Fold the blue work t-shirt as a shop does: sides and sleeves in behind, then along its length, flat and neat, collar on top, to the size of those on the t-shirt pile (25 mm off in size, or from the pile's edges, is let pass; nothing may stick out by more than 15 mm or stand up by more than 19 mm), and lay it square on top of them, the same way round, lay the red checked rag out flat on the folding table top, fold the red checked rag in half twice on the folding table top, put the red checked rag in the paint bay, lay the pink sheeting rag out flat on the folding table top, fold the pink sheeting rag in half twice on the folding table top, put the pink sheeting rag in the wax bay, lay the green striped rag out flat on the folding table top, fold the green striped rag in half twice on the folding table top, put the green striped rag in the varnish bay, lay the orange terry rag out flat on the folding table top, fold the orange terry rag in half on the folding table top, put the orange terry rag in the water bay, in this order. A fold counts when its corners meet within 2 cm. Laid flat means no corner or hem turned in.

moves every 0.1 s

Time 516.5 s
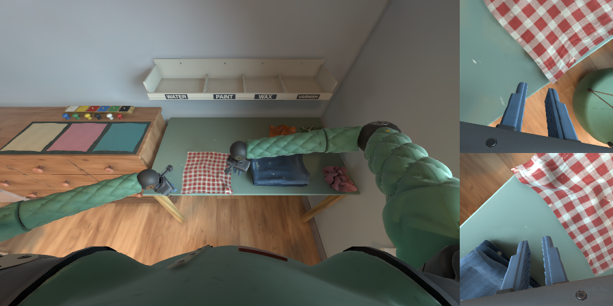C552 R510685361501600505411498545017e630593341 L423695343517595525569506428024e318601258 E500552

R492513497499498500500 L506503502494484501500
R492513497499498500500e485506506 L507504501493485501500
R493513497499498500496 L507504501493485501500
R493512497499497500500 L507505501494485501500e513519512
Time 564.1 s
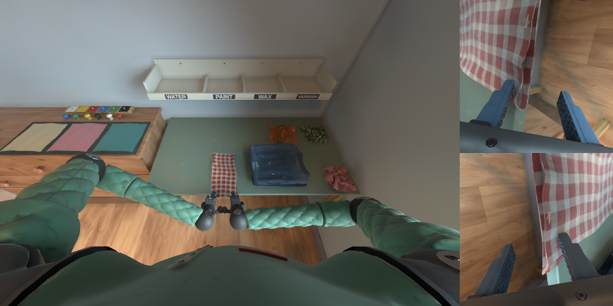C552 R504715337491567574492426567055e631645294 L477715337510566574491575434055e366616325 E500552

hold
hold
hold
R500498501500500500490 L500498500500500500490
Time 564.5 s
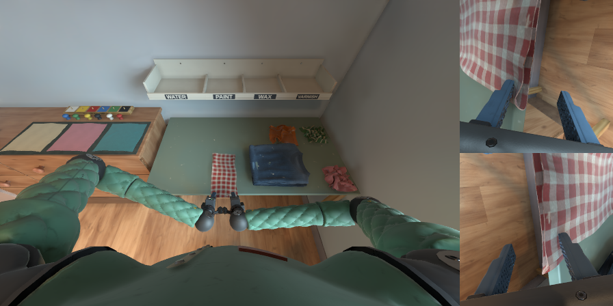C552 R504715337491567574492426566055e631645294 L477715337510566574491575434055e366617325 E500552

R500496502500500500481 L500496502499500500481
R500495503 L500495503
R500498501499500500489 L500498501499500500489e501495505
R500497502 L500496502
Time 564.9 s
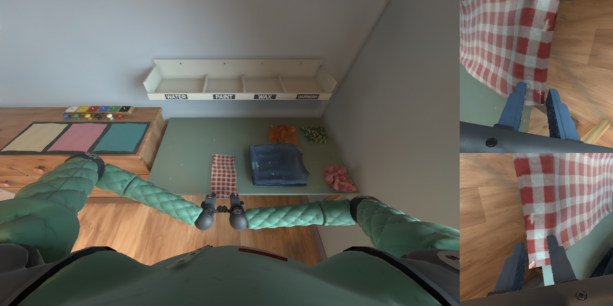C552 R504713338491567574492425566027e631644295 L477713338510566574491575434027e366615326 E500552

R500496503499500500490 L501495503500500500491
R500494503 L501495502
R500494502500500500491 L501495501500500500491
R500494501 L501494501
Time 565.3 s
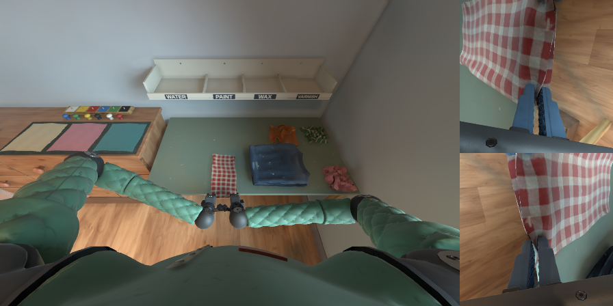C552 R504711339491567574492426567007e631644296 L477711339510566574491575434008e366614326 E500552

R500495500500500500495 L501493500500500500495
R499494500 L500493500
R499494501 L500494500
R500496501
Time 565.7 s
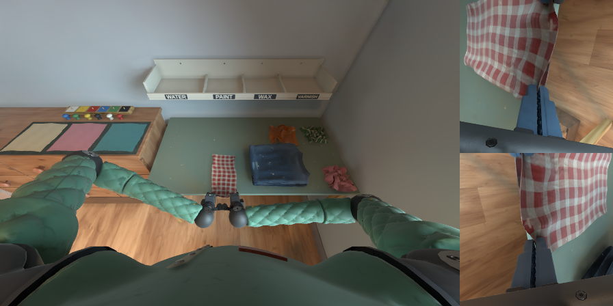C552 R503709339491567573492426567002e632643296 L477709339510566574491575434002e365613326 E500552

L501498500
R501498500
hold
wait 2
L500498499
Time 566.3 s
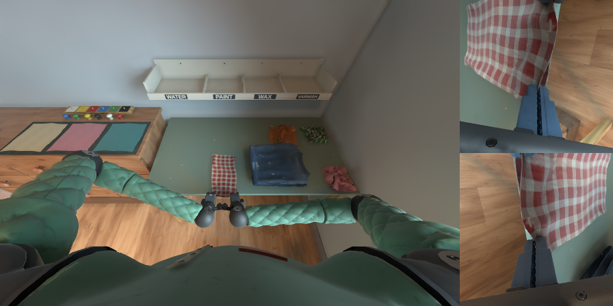C552 R504709339491567573492426567002e632643296 L477709340510566574491575434002e365613326 E500552

R500496501499500500500 L500496499498500500500
R500493502496500500500 L500493500496500500500
R500490503494500500500 L500490501494500500500
R500486503493500500500 L500488503493500500500e496483509
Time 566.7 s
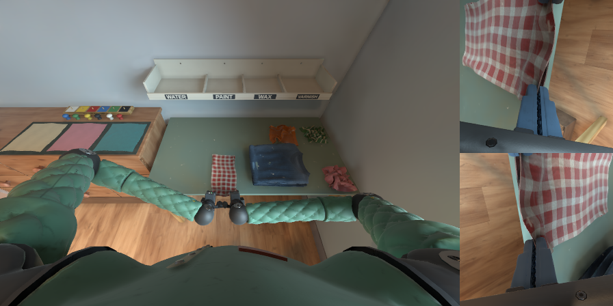C552 R504706340491571570492430570002e632642297 L477707340510570570491571430002e364610327 E500552

R500485502492500500500 L500487504492500500500
R500487502492500500500e502489513 L500487503492500500500
R500487503492500500500 L500486503492500500500
R499486504492500500500 L500486504492500500500
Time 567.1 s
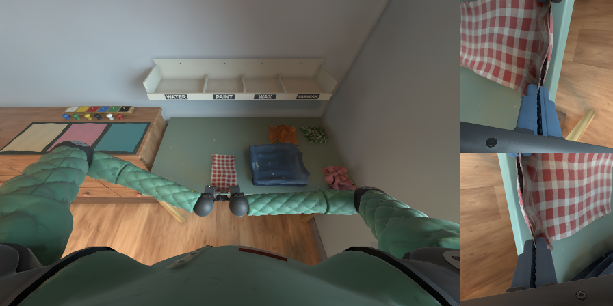C552 R503701341491579561492439578002e633638302 L477701342510578561491562422002e361603330 E500552

R500490502494500500500 L500489503494500500500
R501492502496500500500 L500492502496500500500
R501495501
L500498499499500500500
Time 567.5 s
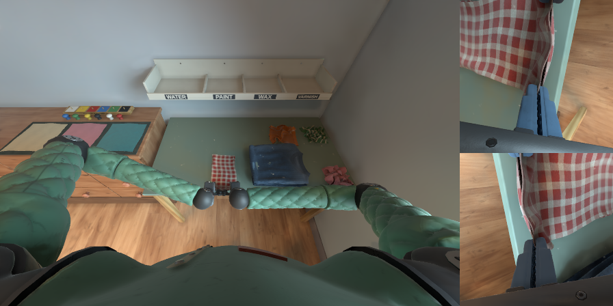C552 R503697342490583555492444582002e634636304 L477698343510582556491557418002e360599331 E500552

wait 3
R500499499
hold
R500500499
hold
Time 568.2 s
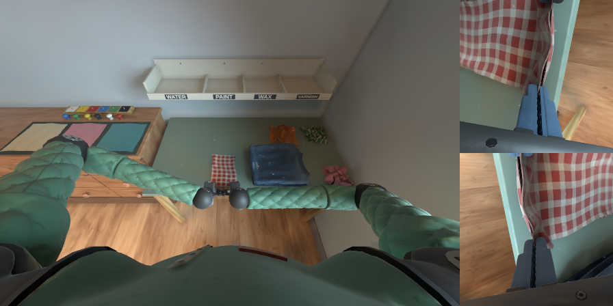C552 R503698342491583555492444582002e634636304 L477698343510582556491556418002e360598331 E500552

R500499499
hold
hold
R500493502497500500500 L500494501497500501500
R500487504494500500500 L500488504494500501500
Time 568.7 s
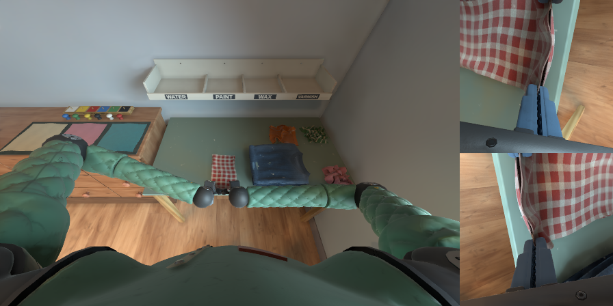C552 R503696343491584553492446584002e634635305 L477696343510584553491554416002e360598331 E500552

R500482508491500500500 L500481508491500500500
R500479512489500500500 L500478511489500500500e496470512
R500478514487500500500 L500479513488500500500e498468513
R499480515487500500500 L499481515487500500500e499468512
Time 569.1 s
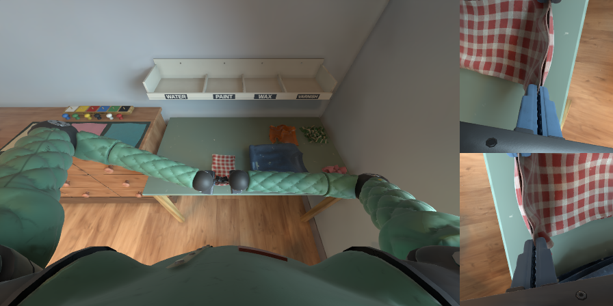C552 R503687349491592538492462592002e634630311 L477688348510592539491539409002e358586335 E500552

R499483516488500500500 L499483517487500500500
R498485517488500500500 L499484518488500500500
R498486519488500500500e493485520 L499485519488500500500
R499487521488500500500 L499487521488500500500
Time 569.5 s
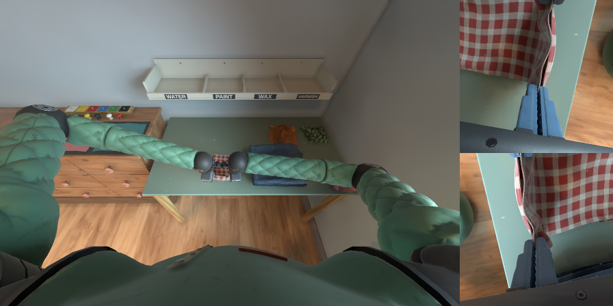C553 R502681357491597521492479597002e632624318 L476682357510597521491522403002e358574339 E500552

R500489524487500500500 L499490523487500500500
R500494523487500500500 L500494524487500500500
R500497524488500500500 L500496524488500500500e512486512
R500499523489500500500 L499498522489500500500
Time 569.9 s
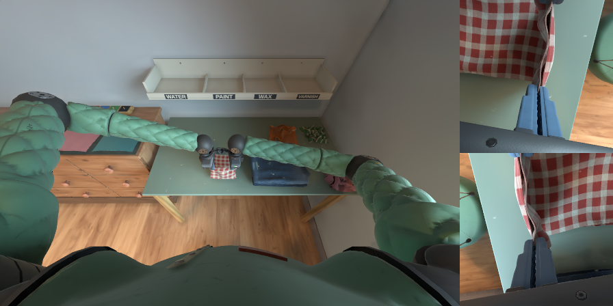C553 R502680367491600501492498600002e628620325 L476680368510599502491503400002e361566342 E500552

R500500523489500500500 L499500523489500500500
R499503523488500500500 L499501523488500500500
R499505523488500500500 L499503522488500500500
R500506522489500500500 L499505522488500500500
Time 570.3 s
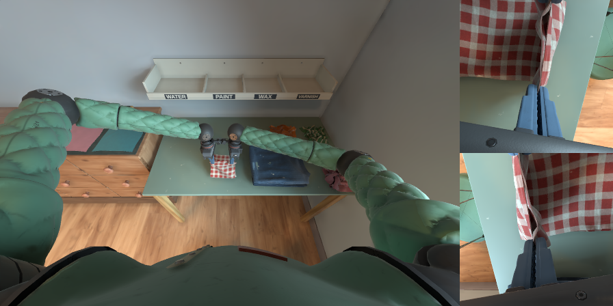C553 R502682378491598483492516598002e621619330 L475681378510598484491485402002e366566345 E500552

R500507521489500500500 L500507522489500500500
R500509521489500500500 L500510520489500500500e523515511
R499512520490500500500 L500512518490500500500
R500514519490500500500 L500515518490500500500
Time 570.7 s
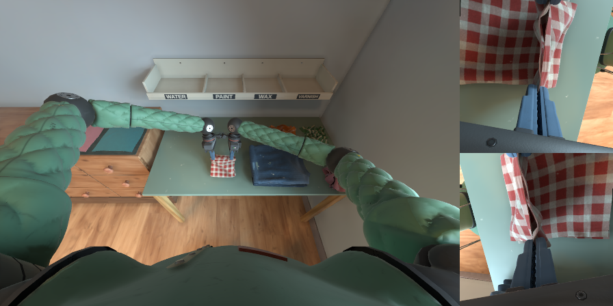C553 R501687387491594467491533594002e613620334 L475687387511594468491468406002e373571349 E500552

R500515517491500500500 L500516517490500501500
R499515516491500500500 L501516517491500501500
R499516515492500500500 L500517516492500500500
R499517515493500500500 L499518516493500500500
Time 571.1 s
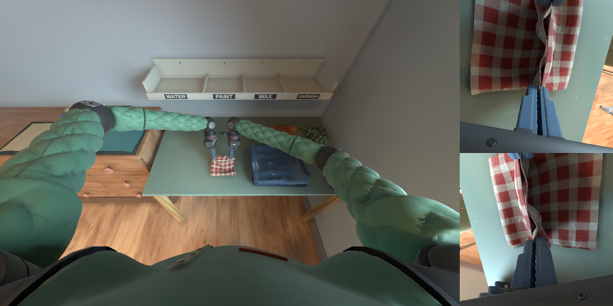C553 R501694395490588454492545589002e602621337 L475695395510588455491455411002e382580351 E500552

R500514512495500500500 L499515512494500500500e528519507
R500510508497500500500 L500509508496500500500
R500504503498500500500 L500503503
hold
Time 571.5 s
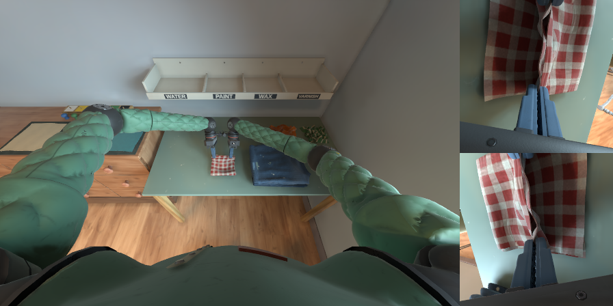C553 R500698398490586449491550586002e596622338 L475699398511586450491451413002e388584352 E500552

L500498499
R501499499
hold
hold
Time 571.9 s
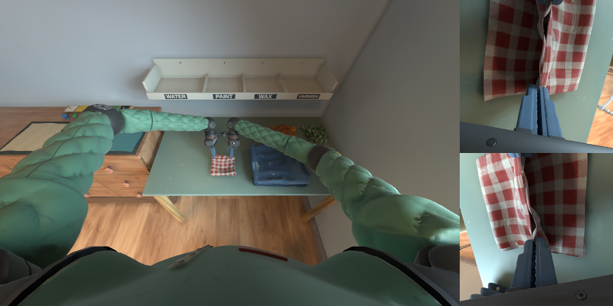C553 R501698398490586450491550586002e596622339 L475699398511586450491451413002e388584353 E500552

hold
L500499500
hold
L501498499
hold
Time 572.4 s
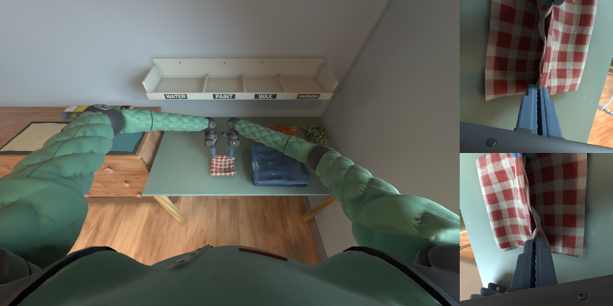C553 R501698398490586450491550586002e596622339 L475699398511586450491451413002e388584353 E500552

hold
hold
R501502503498500500500 L500502503498500501500
R501505508497500500500 L500505507497500501500
R500507509496500500500 L501506508496500500500
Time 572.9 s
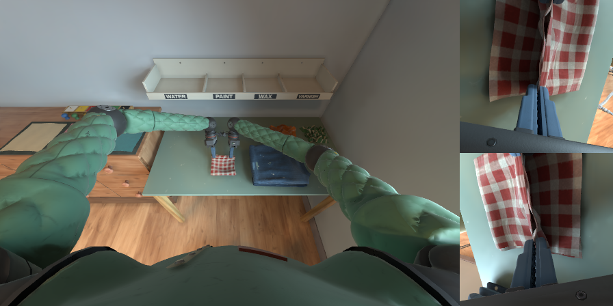C553 R501700400490584447491552585002e593623340 L474700400510585448491449415002e391586353 E500552

R500506508496500500500 L500506507496500500500
R501506507496500499500 L500506506496500500500
R501505507496500500500 L501506507496500500500
R501505507496500500500 L500506507495500500500
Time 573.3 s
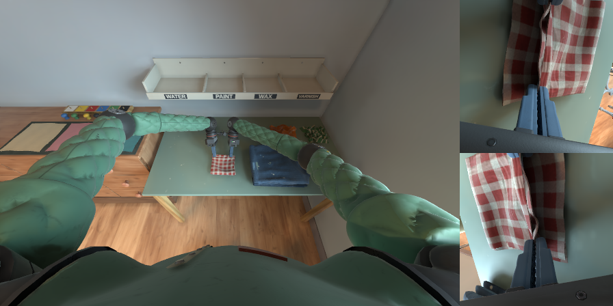C553 R501703404490581442492558581002e586623341 L475703404510581443491443418002e397590354 E500552

R501505507496500500500 L500506506495500500500
R501503503497500500500 L501503503
L501499501
hold
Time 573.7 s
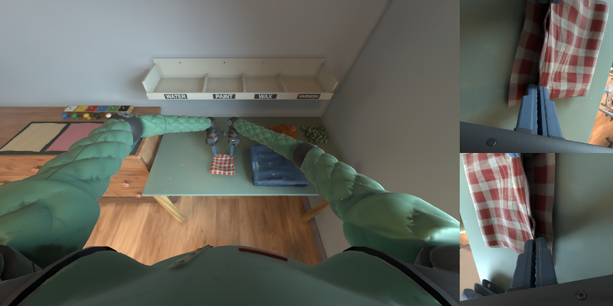C553 R501705406490578438492561578002e580622342 L475706405511578439491440421002e402593354 E500552

hold
hold
hold
R500498499500500500514 L501498499500501501514
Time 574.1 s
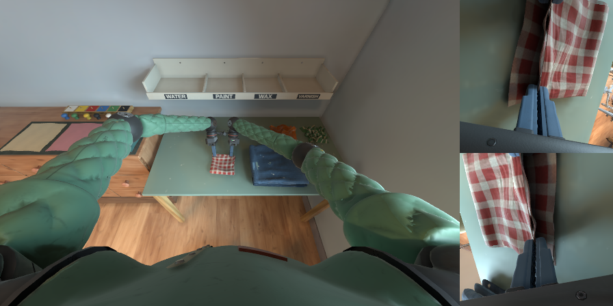C553 R501705406490578438492561579002e580622342 L475705406511579439491440421002e402593354 E500552

R500497500500500500516e486494506 L500497499500501501516
R501496500e486494506 L500496500500500500500
R502495501500500500513 L500495501500500500507
R501495504 L501495504500500500500
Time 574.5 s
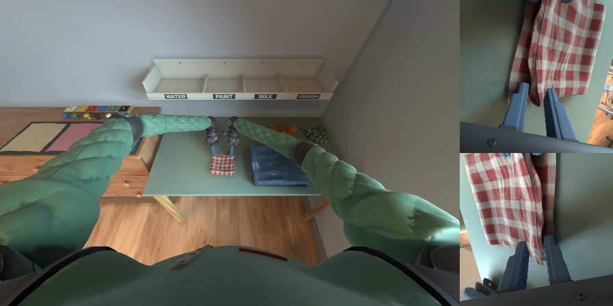C553 R501704406490578438492562578021e581621343 L474705406510578439491440421021e402593354 E500552

R500495508501500500503 L501495508500500500503
R501496511 L500496510
R501496513501500500504 L500495512501500500503e524505505
R500492514502500500500 L500492513503500500500e520501505
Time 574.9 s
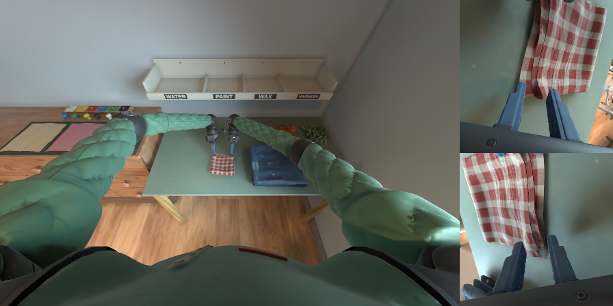C553 R501703411490578439492561579028e577619345 L474703411510579439490440421027e406593355 E500552

R500487513504500500503 L500487514505500500504e514498505
R501484509507500500500 L500485510506500500500e507495504
R501482506509500500504 L501482507508500500504
R501480502511500500500 L501480503511500501500
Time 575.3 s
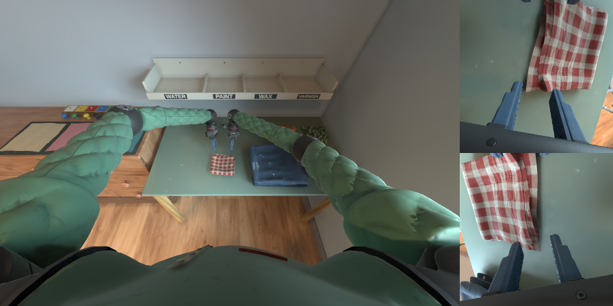C553 R501697416490584446492553584035e581616346 L475697416510584446490447416035e403586356 E500552

R501478500514500500503 L500480499514500501503
R500476495515500500500 L501477494516500500500
R499476491515500500500 L500476490515500500500
R499479490512500501500 L500478489512500500500e482482497
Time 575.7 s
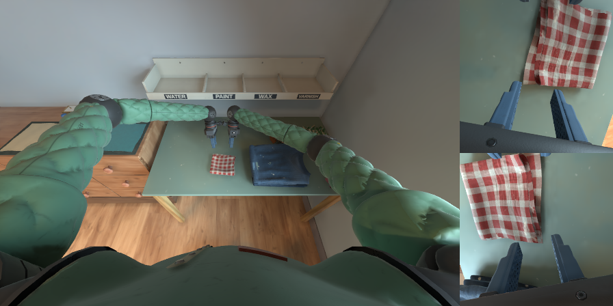C553 R501688415491594466492533594038e596613344 L474688414509594467491467406038e388575355 E500552

R500485491508500501500e511495499 L501484490509500499500e490488499
R501492494504500500500 L500490495
R501497498501500500505 L500497498501500500505
hold
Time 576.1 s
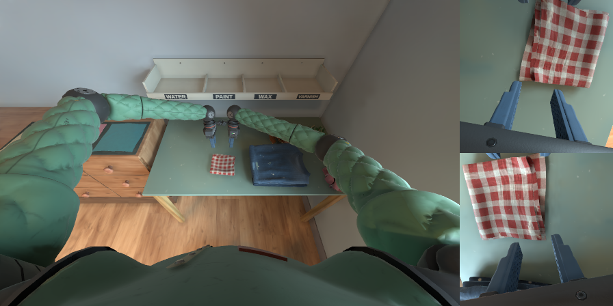C553 R501684413491596474492526596038e601612344 L474684413510596475490476404038e383570354 E500552

hold
L500497498500500500497
R500497498500500500497 L501497498
hold
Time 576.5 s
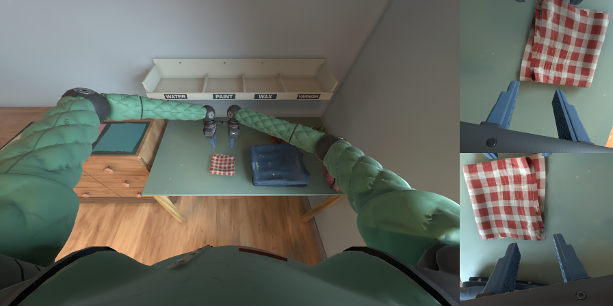C553 R500684412490596473492526596043e601612343 L474684412510596474490475404040e383570354 E500552

hold
L500499499
R501499499
R501499499
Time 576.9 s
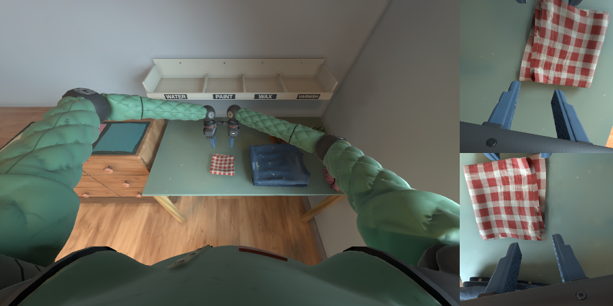C553 R500684413490596473492526596040e601612344 L475685412510596474490475404040e383570354 E500552

hold
R501498499
R502498499 L500498498
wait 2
L501498499
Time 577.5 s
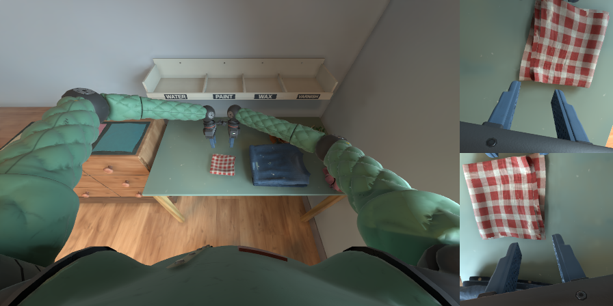C553 R501684413490596473492526596040e601612344 L474684412510596474490475404040e383570354 E500552

R499499499501500500495 L500499499499499500500
R495502498502501503500 L498501500497498500500
R490506498504502506485 L495504502494498499503
R485511499507504509500 L493508503490496497500
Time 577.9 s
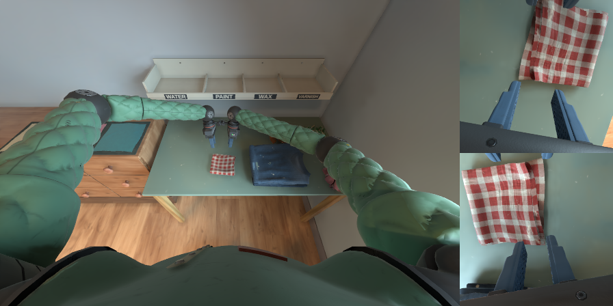C553 R498686413486596477492522597025e602614342 L473686413512595470492471405040e384572354 E500552

R480512500509505512490 L492511502487495496497
R480513499510506513500 L493511501486494496500
R482513499510506513494 L495511500486494497493
R485514498509505513500 L498511499486495497500e531526505
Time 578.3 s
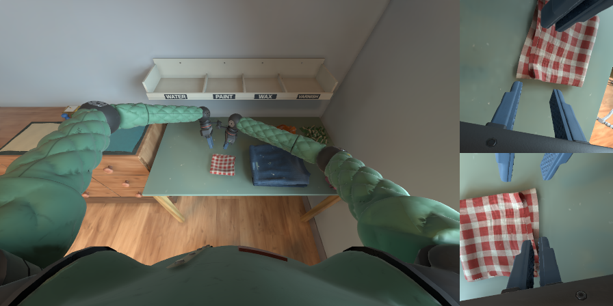C553 R490692413467594492497508600008e605622335 L470691414520586452498452412036e388582353 E500552

R488514498508504514500 L500512498487496498500e533526504
R490514497505503514500 L502511497490498499500e533525504
R491514497502501513492 L502512494491499500500
R492514498500500512500 L503511493492500500503
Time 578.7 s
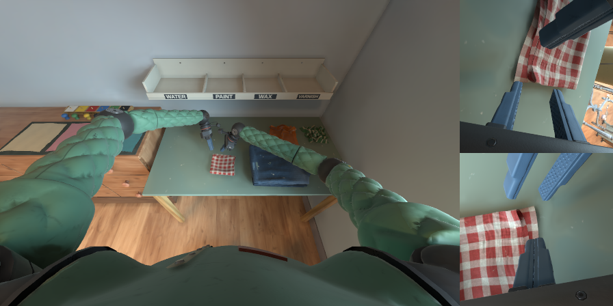C553 R485698412449586500501501600000e606631327 L470697413524576439500437422036e396590354 E500552

R493514498500500512500 L503512492492500500500
R495511497500500510500 L505510493494500500500
R497507498500500507500 L505506494496500500495
R499503498501500504500
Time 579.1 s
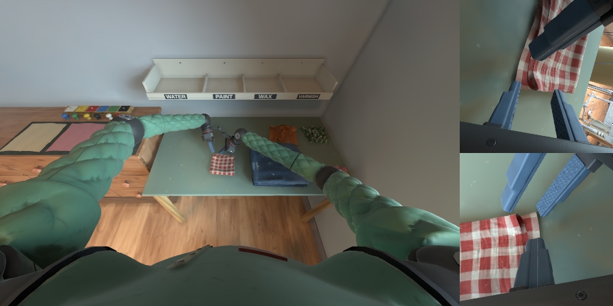C553 R483704411437578499500501600000e605637322 L472701410524569432500430429039e403596353 E500552

hold
hold
hold
hold
L500499499
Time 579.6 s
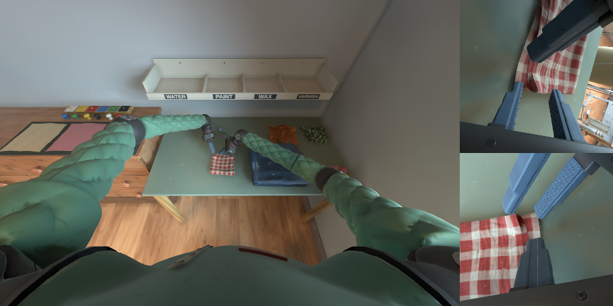C553 R483704412436577500500500600000e605638322 L472702410524569432500430429034e403596353 E500552

hold
hold
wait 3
R499498499
hold
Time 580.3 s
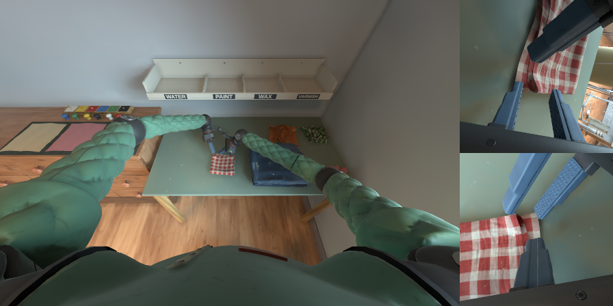C553 R482704412436577500501500600000e605638322 L472702410524569432500430429034e403597353 E500552

R499498499
hold
hold
R500502499 L502501496500500501503
R500505499 L504503494
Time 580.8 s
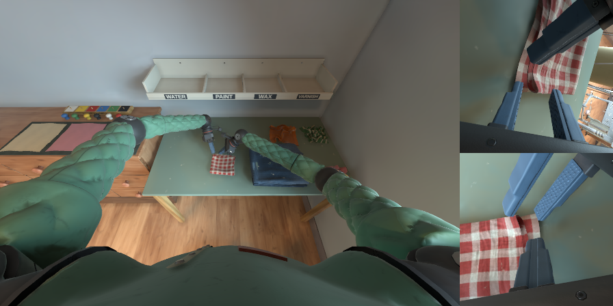C553 R482705412436577500500500600000e604638322 L472702410524569432500430429034e404597353 E500552

R501505499 L504503493
R501504500 L503502493500500500494
R500502500 L501501493
R500501499 L500500494500500500493
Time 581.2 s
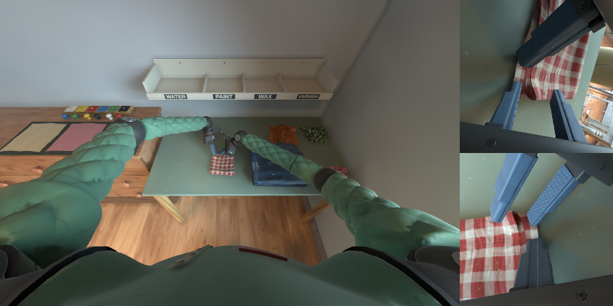C553 R482707412436577500501500600000e603639321 L474704407524569432500430429037e403598353 E500552

R500500499 L500499494
L500499493
L500499494
L500499494
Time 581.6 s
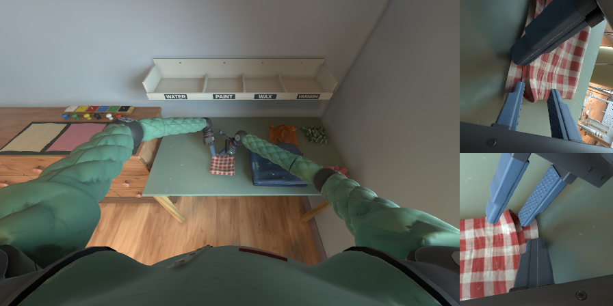C553 R482707412436577500500500600000e603639321 L474704405524569432500430429030e401598352 E500552

L501498494
L500498494500500500503
L500498496e511503502
hold
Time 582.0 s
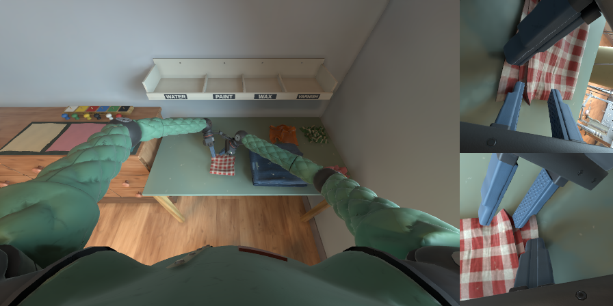C553 R482707412436577500500500600000e603639321 L474704403524569432500429429033e400597352 E500552

L501498499500500500495
L500499499
hold
L500498499
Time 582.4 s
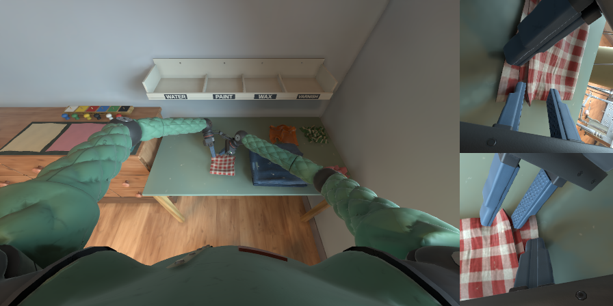C553 R482707412436577500500500600000e603639321 L474704404524569431500429429028e400597352 E500552

hold
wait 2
L499498499500500500503
L499497499500500500492
L499498499
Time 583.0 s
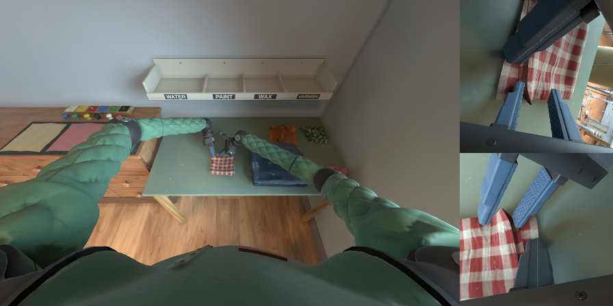C553 R482707412436577500500500600000e603639321 L473704404524569431500429429031e400597352 E500552

L500500500501500500482
L500501500
L500501501500500500495
L500501501
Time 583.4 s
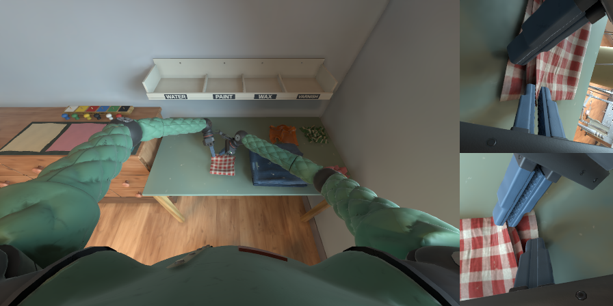C553 R482707412436577500500500600000e603639321 L473705404524569432500430429006e400598352 E500552

L500502501500500500495
L500502501
L501501501
hold
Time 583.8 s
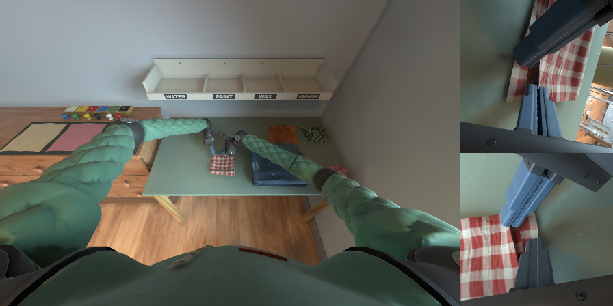C553 R482707412436577500500500600000e603639321 L473706405524569432500429429002e402599352 E500552

L500498499
hold
hold
hold
L500496500
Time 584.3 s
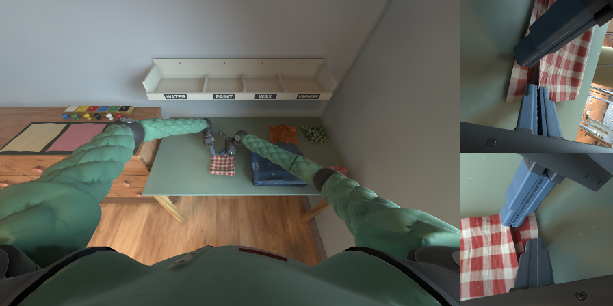C553 R482707412436577500500500600000e603639321 L473706405524569432500429429002e402599352 E500552

L500494502
L500494504
L501496504
L501497504
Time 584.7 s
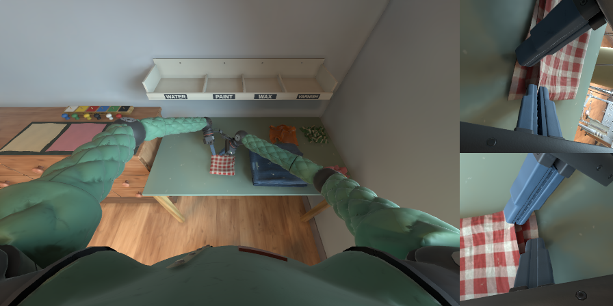C553 R482707412436577500500500600000e603639321 L474704408524569432500429429002e403598353 E500552

L501498504
L500499505
L500499505
L500500505
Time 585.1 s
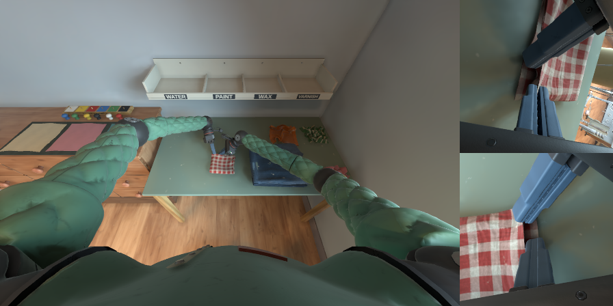C553 R482707412436577500500500600000e603639321 L474704410524569432500429429002e406599353 E500552

L500500505
L501501505
L501501505
hold
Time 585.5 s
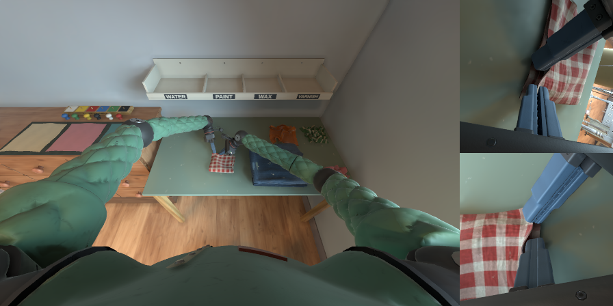C553 R482707412436577500501500600000e603639321 L474706413524569431500429429002e410600354 E500552

L500499500
hold
hold
R500499500
R500498501
